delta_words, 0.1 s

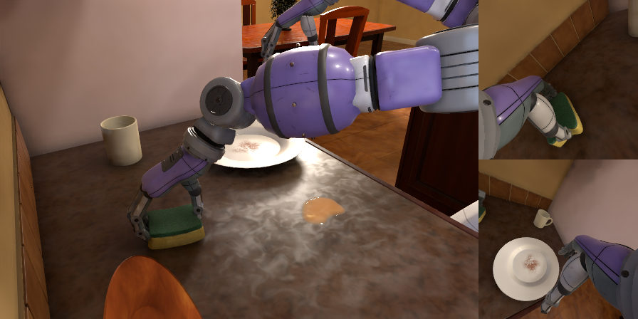R 112 189 805, 0 100 0, -97 0 26, 96, tips 15 -12 123, 21 106 124, 4 106 125, -13 107 122. L -122 370 476, 0 100 0, 97 0 26, 68, tips 16 -7 125, 21 -89 126, 4 -91 125, -13 -90 121. Camera 398, -1 48 88, 100 3 0

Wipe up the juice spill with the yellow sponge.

R right 0 L right 0 close 16t500490500i500506500m500504500r500505500
